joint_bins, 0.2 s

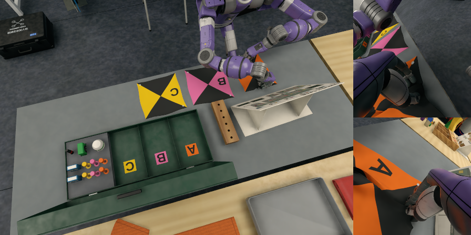R joints 104 21 -56 80 88 -81 -40, 564 14 15, 0 0 -100, -2 100 0, 0, tips 15 39 124, 21 50 126, 2 47 124, -13 47 122. L joints 109 46 -75 131 87 -62 -6, 374 8 15, 0 -2 -100, -2 100 -2, 23, tips 15 -31 123, 21 -69 125, 4 -68 125, -12 -65 121. Torso joints 256. Base. Camera 1046 -617 1022, -37 8 -93, 25 97 -2

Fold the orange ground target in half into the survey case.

128 128 128 128 128 128 128 0 128 128 128 128 128 128 128 128 128 128 128 128 129 126 129 128 129 127 130 0 130 110 122 128 139 125 128 133 126 128 128 128 128 128 128 128
